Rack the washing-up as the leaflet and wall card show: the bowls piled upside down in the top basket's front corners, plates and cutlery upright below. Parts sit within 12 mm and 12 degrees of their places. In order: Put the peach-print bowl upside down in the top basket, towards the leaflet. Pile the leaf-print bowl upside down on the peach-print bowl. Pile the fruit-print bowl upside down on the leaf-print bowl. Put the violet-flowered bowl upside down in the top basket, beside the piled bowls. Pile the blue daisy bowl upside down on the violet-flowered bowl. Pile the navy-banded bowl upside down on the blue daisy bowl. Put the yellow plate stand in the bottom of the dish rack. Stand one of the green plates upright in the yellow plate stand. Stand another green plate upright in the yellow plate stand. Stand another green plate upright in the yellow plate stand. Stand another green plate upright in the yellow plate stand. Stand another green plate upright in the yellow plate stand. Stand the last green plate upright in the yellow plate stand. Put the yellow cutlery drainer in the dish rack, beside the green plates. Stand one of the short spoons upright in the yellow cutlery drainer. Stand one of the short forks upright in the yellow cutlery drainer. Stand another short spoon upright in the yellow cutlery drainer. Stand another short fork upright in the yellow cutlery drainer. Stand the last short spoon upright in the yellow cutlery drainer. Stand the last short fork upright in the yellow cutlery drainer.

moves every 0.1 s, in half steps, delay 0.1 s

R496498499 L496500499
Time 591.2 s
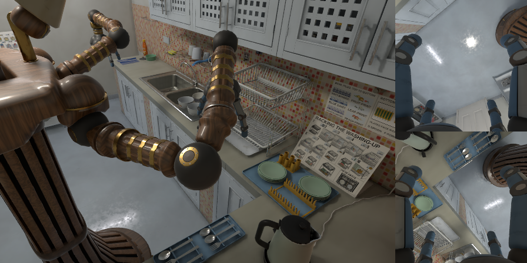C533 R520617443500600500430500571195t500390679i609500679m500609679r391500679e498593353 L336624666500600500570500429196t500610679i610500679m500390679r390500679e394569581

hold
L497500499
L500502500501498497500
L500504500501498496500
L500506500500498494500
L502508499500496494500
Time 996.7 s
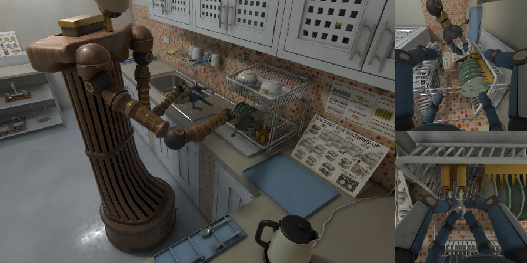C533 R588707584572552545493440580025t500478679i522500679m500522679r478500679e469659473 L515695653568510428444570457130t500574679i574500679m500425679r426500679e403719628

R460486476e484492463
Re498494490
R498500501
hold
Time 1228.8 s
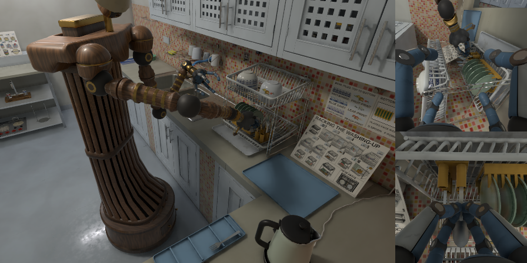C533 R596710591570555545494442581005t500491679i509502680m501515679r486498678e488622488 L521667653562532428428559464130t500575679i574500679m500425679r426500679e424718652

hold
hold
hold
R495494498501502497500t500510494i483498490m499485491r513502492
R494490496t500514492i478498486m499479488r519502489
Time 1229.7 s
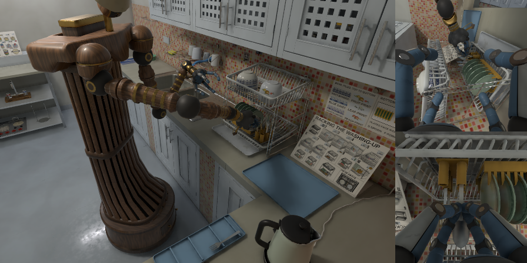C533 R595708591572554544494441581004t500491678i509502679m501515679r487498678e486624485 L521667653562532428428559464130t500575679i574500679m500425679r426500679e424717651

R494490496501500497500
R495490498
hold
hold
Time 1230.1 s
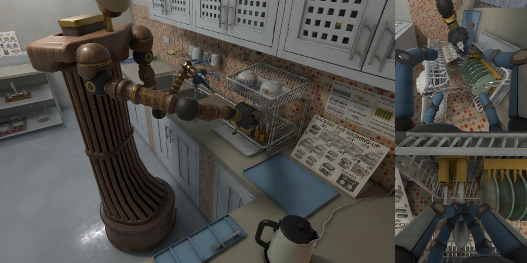C533 R594707590572552545493441580003t500492678i509502679m501515679r487498678e486624484 L521667653562532428428559464130t500575679i574500679m500425679r426500679e424717651

R497496497
hold
R497496497502500499500
R492492496504500494500
R487486492507500489500
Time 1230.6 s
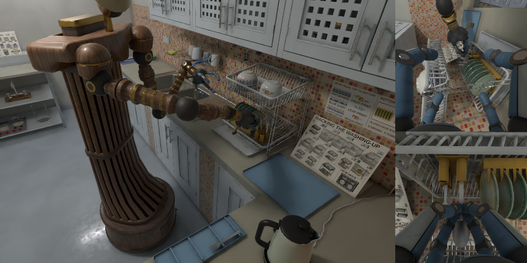C533 R594706590573551545493440580003t500492678i509502679m501515679r487498678e485626482 L522667653562532428428559464130t500575679i574500679m500425679r426500679e424717651

R485482488510500486500e474554465
R487480488511500483500e471562466
R482480485512500481500e458582462
R479480482514500480500e445600460
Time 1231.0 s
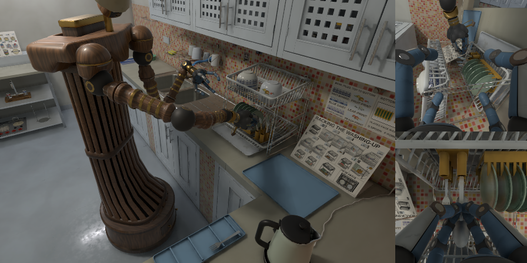C533 R591702588578540548486436576003t500492678i509502679m501515679r487498678e478639473 L521667653562532428428559464130t500575679i574500679m500425679r426500679e424718652

R478478476515500477500e438608465
R482474473515500476500e433608473
R492464471515500476500
R500454470515500476500
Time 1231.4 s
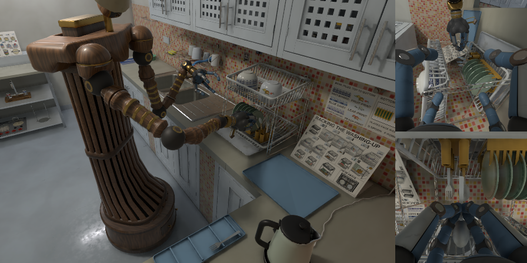C533 R588696583583523551476432569003t500492678i509502679m501515679r487498678e465659466 L521667653562532428428559464130t500575679i574500679m500425679r426500679e424717652

R504450469517500477500
R507448468517500477500
R514458474513500478500
R521470486509500484500
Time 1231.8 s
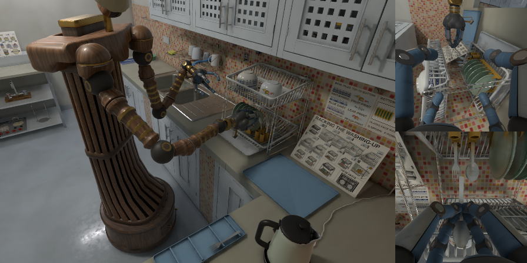C533 R590685577585503553465429561004t500492678i509502679m501515679r487498678e453676469 L521667653562532428428559464130t500575679i574500679m500425679r426500679e424717652

R530484502507500489500
R538492518
R539498524502500499500
R532498523
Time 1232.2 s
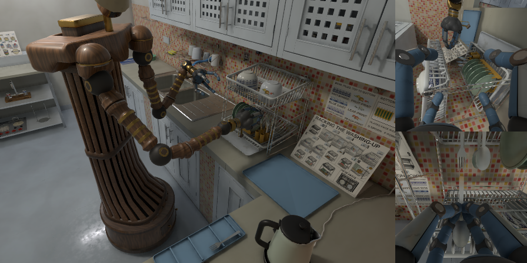C533 R598682578585496553460430559003t500492678i509502679m501515679r487498678e455681479 L522667653562532428428559464130t500575679i574500679m500425679r426500679e424717652

R517498513498502501500
hold
hold
hold
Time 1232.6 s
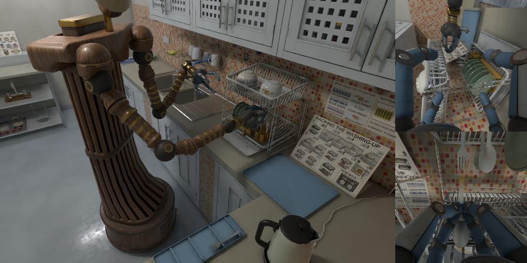C533 R602682581585497553461430560003t500492678i509502679m501515679r487498678e457680482 L522667653562532428428559464130t500575679i574500679m500425679r426500679e424718652

R501508502496496501500
R504518501491490503500
R504520501489490504500
R504516499488490502500
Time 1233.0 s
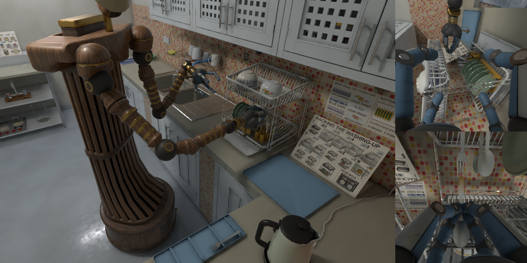C533 R602685581583501556459432561003t500492678i509502679m501515679r487498678e460676480 L522667653562532428428559464130t500575679i574500679m500425679r426500679e424717652

R499514498492492501500
R496510495494496502500
R490502495
R487496492
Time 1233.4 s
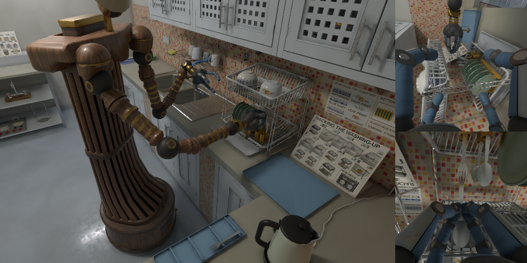C533 R603688581580505560457435563003t500492678i509502679m501515679r487498678e462672477 L522667653562532428428559464130t500575679i574500679m500425679r426500679e424717652

R487498494
R489496493
R489496493500498500500
R489496493
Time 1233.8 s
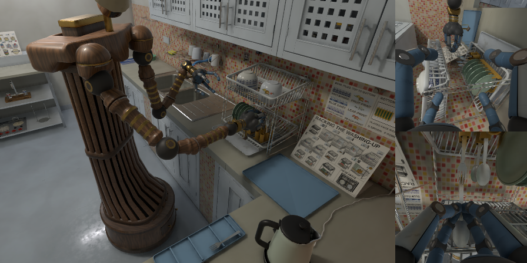C533 R600688580580505560457435563003t500492678i509502679m501515679r487498678e461672475 L521667653562532428428559464130t500575679i574500679m500425679r426500679e424718652

R489496493
R490494495502500499500
R494484496505500492500
R500476500508500487500
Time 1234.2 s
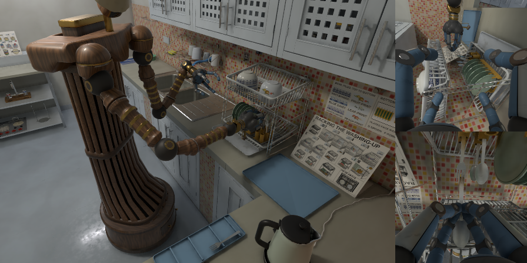C533 R599687579579504561456435562003t500492678i509502679m501515679r487498678e458675475 L522667653562532428428559464130t500575679i574500679m500425679r426500679e424717652

R508482505508500487500
R517488511507500491500
R523496515504502494500
R528496518
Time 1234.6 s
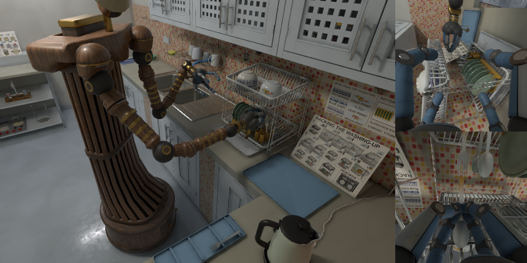C533 R602683581579495561451436559003t500492678i509502679m501515679r487498678e456684488 L521667653562532428428559464130t500575679i574500679m500425679r426500679e424717652

R529500521
R528498519501500497500
R517498511
hold
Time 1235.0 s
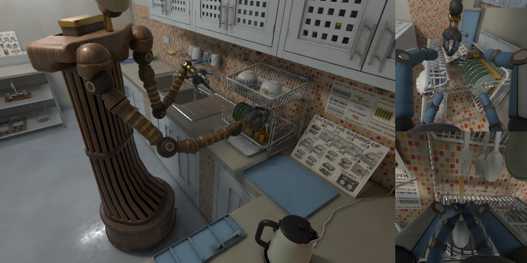C533 R609684585579493561450436558003t500492678i509502679m501515679r487498678e459685498 L522667653562532428428559464130t500575679i574500679m500425679r426500679e424718652

hold
hold
hold
hold
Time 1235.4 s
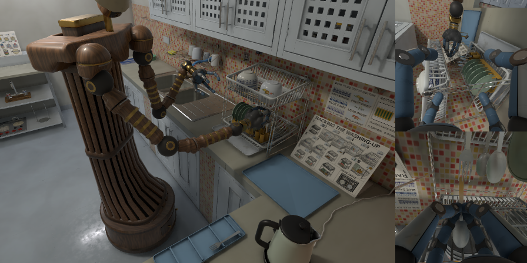C533 R609684585579493561450436558003t500492678i509502679m501515679r487498678e459685498 L521667653562532428428559464130t500575679i574500679m500425679r426500679e424718651

R502502506496500506500
R507510508493500509500
R509512507491500510500
R507514508489498510500
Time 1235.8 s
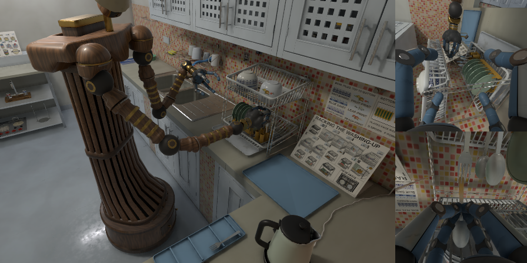C533 R611686587579499561453436561003t500492678i509502679m501515679r487498678e464678494 L521667653562532428428559464130t500575679i574500679m500425679r426500679e424718652

R504510501492498507500
R498506494495500504500
R492500495
R488496491
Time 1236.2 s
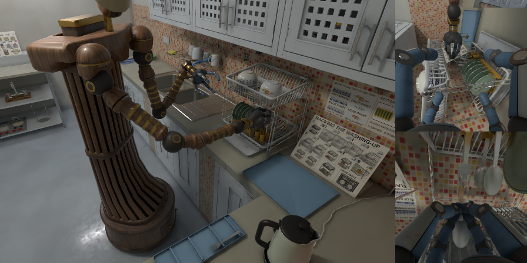C533 R612688587579505561455437564003t500492678i509502679m501515679r487498678e467673490 L522667653562532428428559464130t500575679i574500679m500425679r426500679e424718652

R488496491
R500496500
hold
hold
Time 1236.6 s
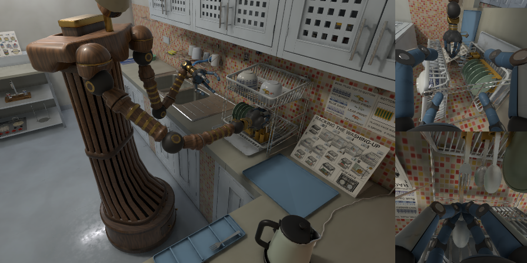C533 R611689587579505561455437564003t500492678i509502679m501515679r487498678e467672489 L521667653562532428428559464130t500575679i574500679m500425679r426500679e424718652

hold
hold
R492494495
R488494491
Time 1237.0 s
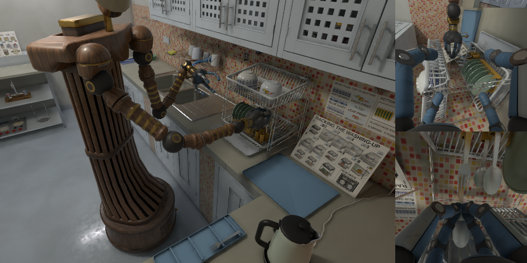C533 R611689587579506561455437564003t500492678i509502679m501515679r487498678e467672488 L521667653562532428428559464130t500575679i574500679m500425679r426500679e424718652

R488494490
R489496493500498500500
R489494493
R487496492
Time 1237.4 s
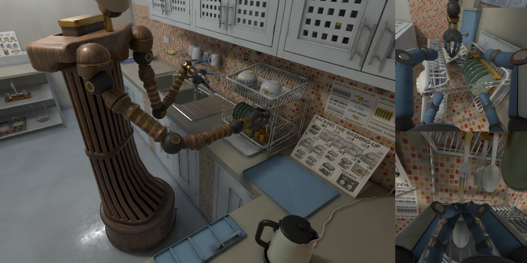C533 R609688585579506561455437563003t500492678i509502679m501515679r487498678e466672485 L521667653562532428428559464130t500575679i574500679m500425679r426500679e424718652

R487496492
R488494496501500497500
R494486500507500491500
R494482502512500485500
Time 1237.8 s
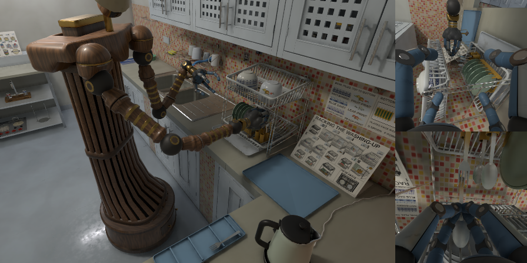C533 R607687585579504562454437563003t500492678i509502679m501515679r487498678e463676486 L521667653562532428428559464130t500575679i574500679m500425679r426500679e424717652

R490488508508500487500
R483492517505500490500
R479494529504502494500
R501498491499500503500
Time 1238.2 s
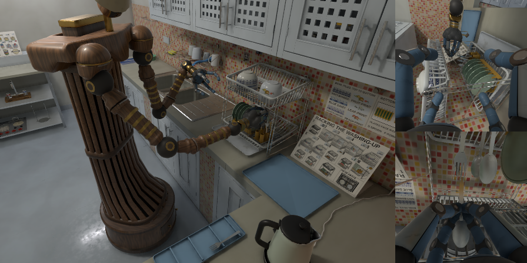C533 R605685588578494562449438559003t500492678i509502679m501515679r487498678e457686495 L522667653562532428428559464130t500575679i574500679m500425679r426500679e424718652

hold
hold
hold
hold
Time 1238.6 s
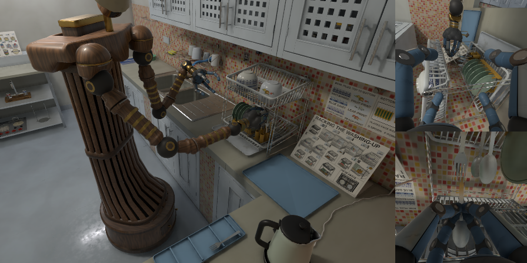C533 R606685586578496562449438560003t500492678i509502679m501515679r487498678e459683492 L522667653562532428428559464130t500575679i574500679m500425679r426500679e424718652

hold
hold
R485496518503500497500
R474494539504502494500
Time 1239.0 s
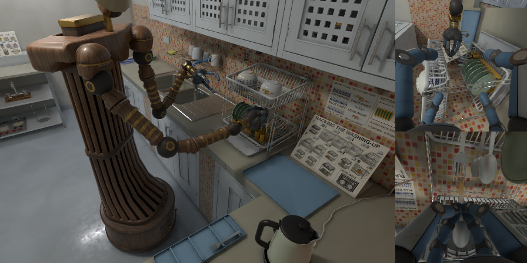C533 R606684586578495562449438560003t500492678i509502679m501515679r487498678e458684494 L521667653562532428428559464130t500575679i574500679m500425679r426500679e424717652

R478496540
R491494527
hold
R498498501
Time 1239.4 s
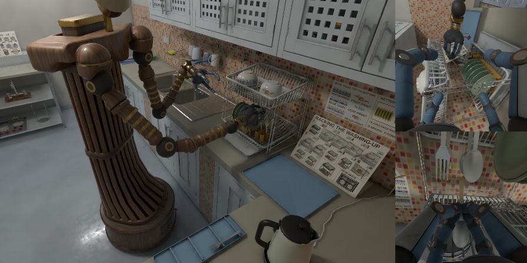C533 R603684595579493561448438559003t500492678i509502679m501515679r487498678e457687498 L521667653562532428428559464130t500575679i574500679m500425679r426500679e424717652

hold
R496496499
R496496501
R501500508496498506500
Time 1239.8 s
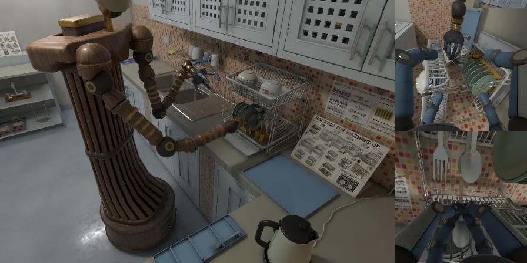C533 R603684595579493561448438559003t500492678i509502679m501515679r487498678e457687499 L522667653562532428428559464130t500575679i574500679m500425679r426500679e424718652

R506508511493498511500
R509512507492500513500
R506514506492500513500
R501508497495500508500
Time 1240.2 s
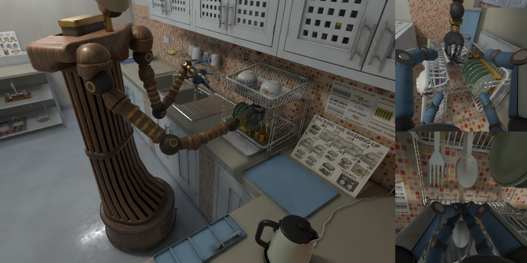C533 R605687597579502562453437562003t500492678i509502679m501515679r487498678e466675492 L522667653562532428428559464130t500575679i574500679m500425679r426500679e424718652

R492504496
R488498496
R489494493498500501500
R490494491
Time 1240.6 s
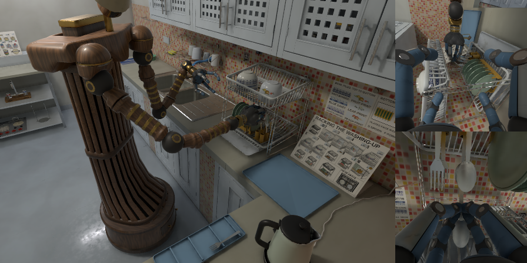C533 R604688596579505562455437563003t500492678i509502679m501515679r487498678e467673488 L521667653562532428428559464130t500575679i574500679m500425679r426500679e424718652

R489494493
R487496494
R488496491
R488494491
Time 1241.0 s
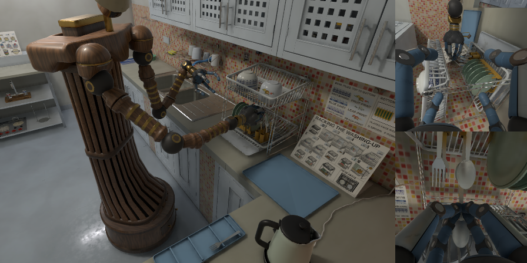C533 R602688595579506562455437563003t500492678i509502679m501515679r487498678e466672485 L522667653562532428428559464130t500575679i574500679m500425679r426500679e424718652

R487492494502500499500
R488488496505500492500
R490482497510498486500
R486488490510500486500
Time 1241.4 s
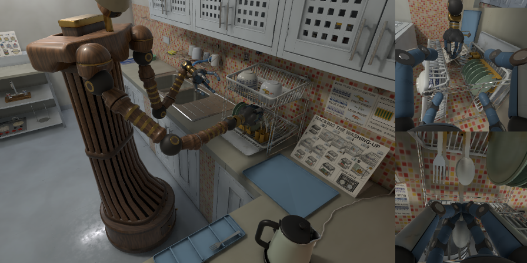C533 R600686594579501562452437561003t500492678i509502679m501515679r487498678e461679488 L521667653562532428428559464130t500575679i574500679m500425679r426500679e424718652

R473496478507502489500
R464500472
R471504479
R481516488501500497500
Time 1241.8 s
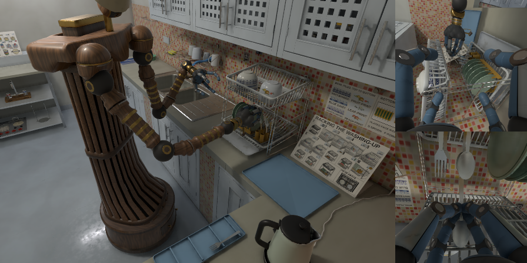C533 R595685590579494561449438559003t500492678i509502679m501515679r487498678e452688488 L521667653562532428428559464130t500575679i574500679m500425679r426500679e424717652

R490526495
R496524499
R497510499
hold
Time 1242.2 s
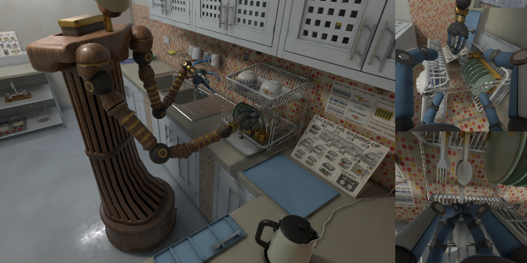C533 R593690589579493561448438559003t500492678i509502679m501515679r487498678e448693492 L522667653562532428428559464130t500575679i574500679m500425679r426500679e424717652

hold
hold
hold
hold
R504496505502502506500
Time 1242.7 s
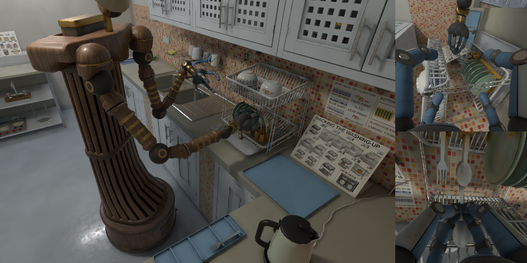C533 R593690589579493561448438559003t500492678i509502679m501515679r487498678e448693492 L522667653562532428428559464130t500575679i574500679m500425679r426500679e424718652

R510494509503504509500
R509496507502504506500
R506498504
R504496501
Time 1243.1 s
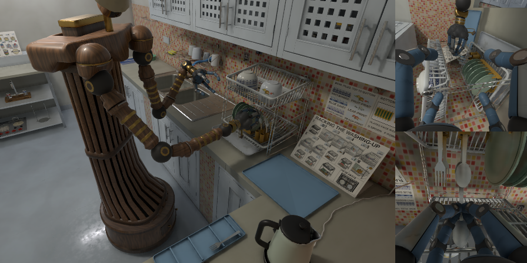C533 R596690591580496560453435559003t500492678i509502679m501515679r487498678e452690492 L522667653562532428428559464130t500575679i574500679m500425679r426500679e424718652

R504496501
R506496504
R506494506
R508494505
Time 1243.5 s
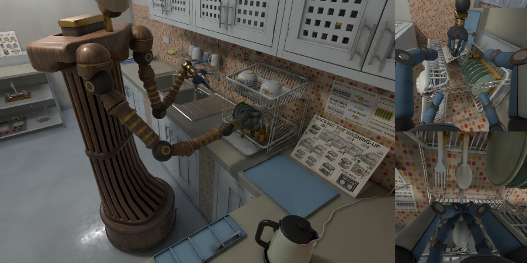C533 R598690592580496560452435559003t500492678i509502679m501515679r487498678e453689494 L521667653562532428428559464130t500575679i574500679m500425679r426500679e424718652

R508496505
R506496506
R508496504
R508496505
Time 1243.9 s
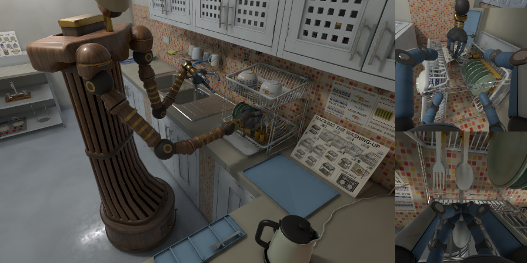C533 R600689594580496560452435559003t500492678i509502679m501515679r487498678e455688497 L522667653562532428428559464130t500575679i574500679m500425679r426500679e424718652

R506496504
R506496504
R506498504
R503498501
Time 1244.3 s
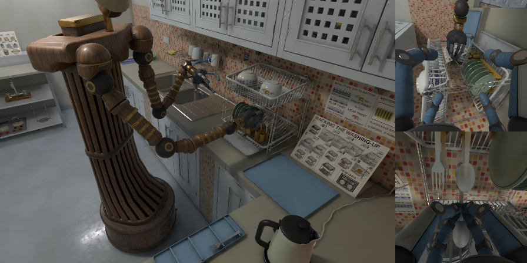C533 R602689595580496560452435559003t500492678i509502679m501515679r487498678e456688500 L522667653562532428428559464130t500575679i574500679m500425679r426500679e424718652

R500496500
R501496502
R503496501
R502498499
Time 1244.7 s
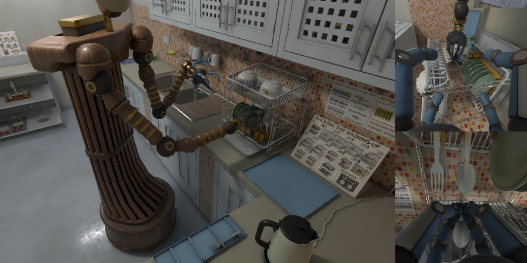C533 R603689596580496560452435559003t500492678i509502679m501515679r487498678e457688501 L521667653562532428428559464130t500575679i574500679m500425679r426500679e424718652

R502498499
hold
hold
R497496499
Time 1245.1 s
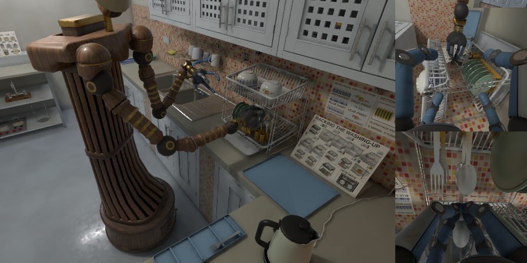C533 R604689596580496560453435559003t500492678i509502679m501515679r487498678e457688502 L522667653562532428428559464130t500575679i574500679m500425679r426500679e424718652

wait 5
R497498499
hold
R498498501
hold
hold
